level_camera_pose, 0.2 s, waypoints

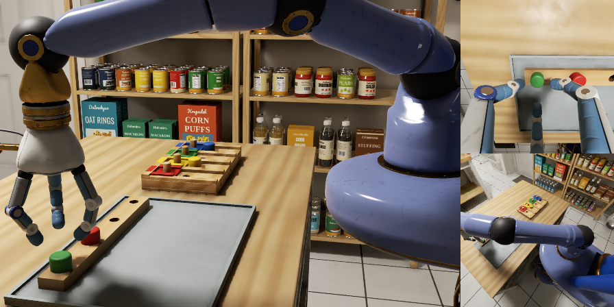R -242 294 655, 0 100 0, 66 0 75, 48, tips 0 -32 147, 28 16 147, -28 16 146. Base. Camera 384, 0 27 96, 100 0 0
R440574414500600500566500575048t500500500i500500500m500500500 B500500500

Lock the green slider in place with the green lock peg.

R440583414497600499566503575040t500505500i495497500m504498500
